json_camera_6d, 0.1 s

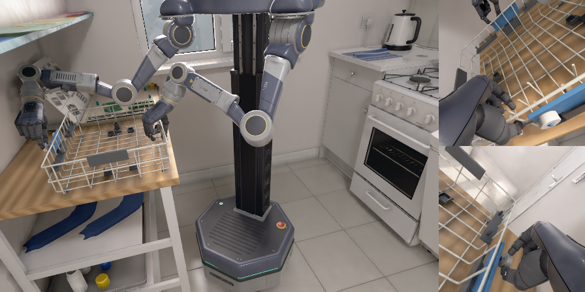R -583 -8 893, 5 94 33, 30 31 -90, 10, tips 15 29 124, 15 64 125, 7 45 64, -10 42 57, -22 42 52. L -216 -32 946, 6 86 50, 94 -21 25, 10, tips 15 -29 124, 15 -64 125, 6 -43 75, -10 -40 66, -21 -39 59. Base. Camera 1328, -6 -86 -50
{"right": {"position": [-0.583, -0.008, 0.893], "rotation": [0.952, -0.144, 0.268, 0.301, 0.306, -0.903], "gripper": 0.010, "thumb": [0.015, 0.029, 0.124], "index": [0.015, 0.064, 0.125], "middle": [0.007, 0.045, 0.064], "ring": [-0.010, 0.042, 0.057], "little": [-0.022, 0.042, 0.052]}, "left": {"position": [-0.216, -0.032, 0.946], "rotation": [-0.325, -0.458, 0.827, 0.944, -0.211, 0.254], "gripper": 0.010, "thumb": [0.015, -0.029, 0.124], "index": [0.015, -0.064, 0.125], "middle": [0.006, -0.043, 0.075], "ring": [-0.010, -0.040, 0.066], "little": [-0.021, -0.039, 0.059]}, "base": [0.000, 0.000, 0.000]}

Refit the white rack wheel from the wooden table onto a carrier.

{"right": {"position": [-0.583, -0.008, 0.893], "rotation": [0.952, -0.145, 0.268, 0.301, 0.305, -0.904], "gripper": 0.000, "thumb": [0.016, 0.033, 0.123], "index": [0.016, 0.059, 0.124], "middle": [0.007, 0.045, 0.066], "ring": [-0.010, 0.042, 0.058], "little": [-0.022, 0.041, 0.053]}, "left": {"position": [-0.216, -0.032, 0.946], "rotation": [-0.325, -0.458, 0.827, 0.944, -0.211, 0.254], "gripper": 0.010, "thumb": [0.015, -0.030, 0.124], "index": [0.015, -0.064, 0.125], "middle": [0.006, -0.044, 0.075], "ring": [-0.010, -0.041, 0.066], "little": [-0.021, -0.039, 0.059]}, "base": [0.000, 0.000, 0.000]}
